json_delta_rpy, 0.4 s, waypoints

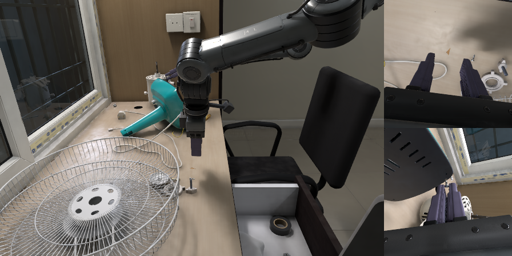R 704 -279 191, 90 -4 -43, 42 -19 89, 7. L 566 225 91, 2 -25 -97, 4 97 -25, 44. Base. Camera 540 937 461, 5 -92 -40, -100 -4 -3

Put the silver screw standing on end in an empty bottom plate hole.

{"right": {"position": {"x": 7.8, "y": -11.5, "z": -3.5}, "rotation": {"roll": 1.0, "pitch": 2.7, "yaw": -3.0}, "grip": 0.00}, "left": {"position": {"x": 1.2, "y": 39.4, "z": -34.0}, "rotation": {"roll": 14.3, "pitch": 0.9, "yaw": 0.1}}, "base": {"forward": 0.0, "left": -0.1, "turn_left": 0.0}}
